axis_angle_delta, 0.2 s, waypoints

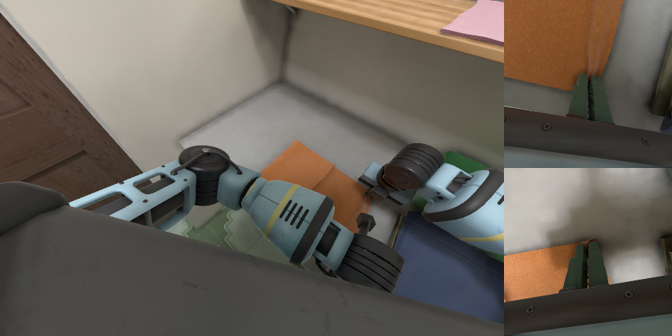R 513 -273 817, 25 -15 -96, -50 -87 0, 4. L 295 -162 818, 22 -13 -97, -50 -86 1, 4. Base. Head 14 55. Camera 179 17 1309, 56 14 -82, 24 -97 0

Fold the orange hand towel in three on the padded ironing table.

right position: 0.2 0.3 0.3; rotation: 0.39 -0.17 -0.90 0.7; gripper: 0.0
left position: 0.3 0.3 0.4; rotation: 0.84 -0.15 -0.52 0.9; gripper: 0.0
base: 0.0 0.0 0.0
